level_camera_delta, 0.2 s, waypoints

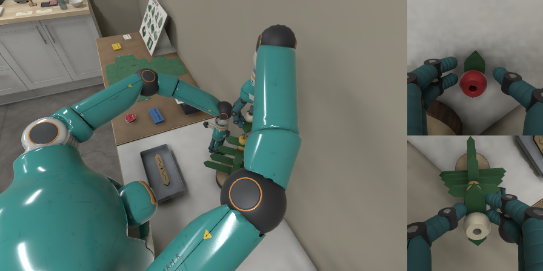R 141 431 399, -3 100 3, -95 -3 31, 20, tips 0 -18 144, 12 19 146, -12 19 145. L 87 785 565, -2 100 -3, 54 4 84, 43, tips 0 31 145, 12 -29 146, -12 -29 146. Base. Camera 1646, 2 78 63, 100 -2 0

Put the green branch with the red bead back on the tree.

R500502500500500501485t500517493i500487496m500487496 L501503499500500500491t500492500i500508500m500507500 B500500500
